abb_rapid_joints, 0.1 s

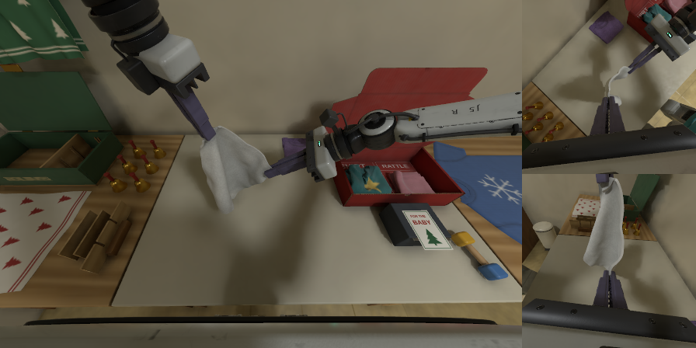R joints 114 42 -133 109 -18 21 -76, 461 -26 187, 12 78 -61, 99 -14 1, 3. L joints 128 39 -104 108 114 -78 28, 441 111 335, 21 -17 -96, -63 -78 0, 4. Torso joints 346. Base. Head 0 50. Camera 147 0 551, 64 0 -77, 0 -100 0
T_ROB_R: MoveAbsJ [113.6,42.1,-133.1,109.1,-18.2,21.0,-76.4], vmax, fine, tool0;
T_ROB_R: g_MoveTo 3.1;
T_ROB_L: MoveAbsJ [128.4,39.1,-103.7,108.2,114.3,-78.1,27.9], vmax, fine, tool0;
T_ROB_L: g_MoveTo 3.6;
Set_torso [346.2];
Set_base [0.0,0.0,0.0];
Set_head [-0.1,49.9];

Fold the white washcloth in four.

T_ROB_R: MoveAbsJ [119.6,40.4,-136.4,107.7,-18.8,26.0,-72.9], vmax, fine, tool0;
T_ROB_R: g_MoveTo 0.8;
T_ROB_L: MoveAbsJ [126.0,41.0,-102.6,108.5,113.4,-76.8,20.6], vmax, fine, tool0;
T_ROB_L: g_MoveTo 0.0;
Set_base [-0.1,0.0,0.0];
Set_head [-0.1,49.8];
